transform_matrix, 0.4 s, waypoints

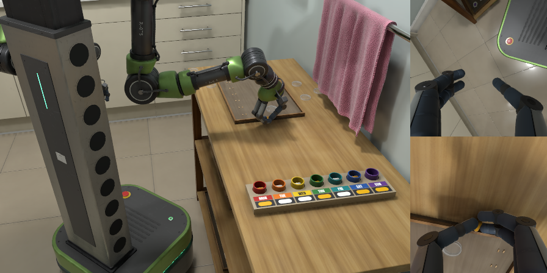R 315 -478 774, 0 0 -100, -90 44 0, 0, tips 0 -9 129, 12 7 130, -12 9 131. L 188 237 687, 34 5 -94, -93 -14 -34, 49, tips 0 34 146, 12 -33 147, -12 -33 147. Base. Camera -733 -982 1482, 67 49 -55, 58 -81 -3
right matrix: -0.435 -0.900 -0.004 0.315 -0.900 0.435 0.001 -0.478 0.001 0.005 -1.000 0.774; gripper: 0.000; thumb: 0.000 -0.009 0.129; index: 0.012 0.007 0.130; middle: -0.012 0.009 0.131
left matrix: 0.146 -0.929 0.339 0.188 -0.989 -0.137 0.051 0.237 -0.001 -0.343 -0.939 0.687; gripper: 0.049; thumb: 0.000 0.034 0.146; index: 0.012 -0.033 0.147; middle: -0.012 -0.033 0.147
base: 0.000 0.000 0.000

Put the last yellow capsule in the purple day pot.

right matrix: 0.007 -0.999 0.042 0.296 -0.998 -0.010 -0.059 -0.507 0.059 -0.042 -0.997 0.803; thumb: 0.000 -0.009 0.128; middle: -0.012 0.006 0.130
left matrix: 0.146 -0.929 0.339 0.188 -0.989 -0.137 0.050 0.236 0.000 -0.343 -0.939 0.687
